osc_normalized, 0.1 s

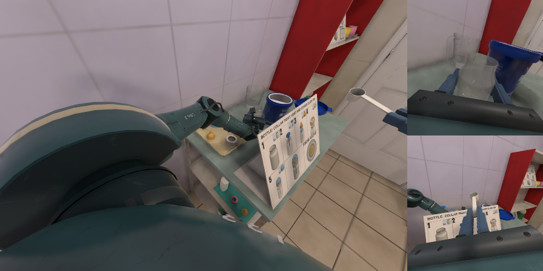R 514 -6 380, 46 89 -6, 85 -41 33, 9. L 734 386 83, 89 44 -8, 44 -90 1, 65. Base. Head 51 44. Camera 81 64 537, 45 56 -69, 78 -63 0

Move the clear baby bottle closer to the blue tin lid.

[0.000, 0.000, 0.000, 0.000, 0.000, 0.000, 0.90, -0.016, 0.001, 0.099, 0.005, -0.003, -0.034, 0.01, 0.000, 0.000, 0.000, 0.000, 0.000]
